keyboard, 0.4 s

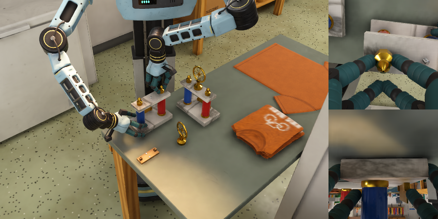R -112 954 963, 60 62 51, -64 0 77, 91, tips 19 -52 131, 19 55 131, -19 38 132, -19 -37 132. L -25 830 1048, 0 100 1, -69 0 -72, 15, tips 19 16 130, 19 -15 130, -19 -5 130, -19 4 130. Base. Camera 985, 0 67 74, 100 0 0

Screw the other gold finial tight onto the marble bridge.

R> x16 thumb 0 -6 0 index 0 9 2 middle 0 9 1 ring 0 -11 1 L> d5 w3 e17 x15
